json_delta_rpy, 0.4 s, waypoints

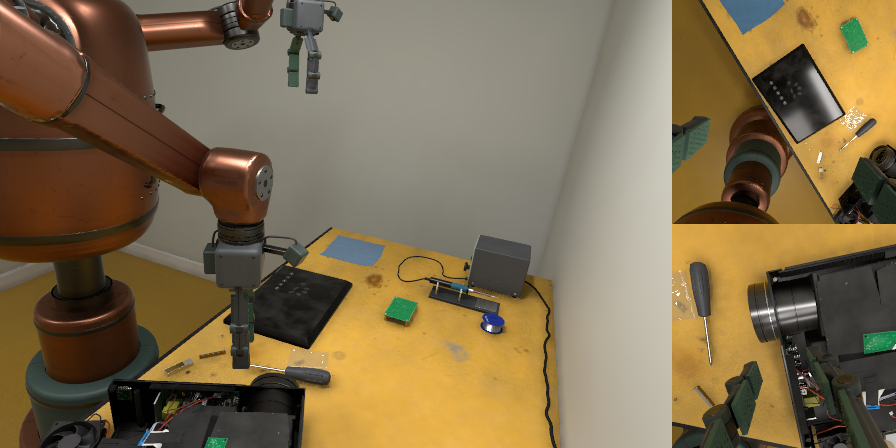R 304 -463 186, 0 0 -100, -27 -96 0, 51. L 509 -34 529, 0 0 -100, 0 -100 0, 138. Camera 220 -1013 617, 35 86 -38, 93 -35 7

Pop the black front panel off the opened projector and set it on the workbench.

{"right": {"position": {"x": -29.5, "y": 6.8, "z": -22.0}, "rotation": {"roll": 0.4, "pitch": 0.3, "yaw": -3.7}, "grip": 0.21}, "left": {"position": {"x": 0.2, "y": -0.3, "z": 1.0}, "rotation": {"roll": 0.0, "pitch": -0.1, "yaw": 0.0}}}
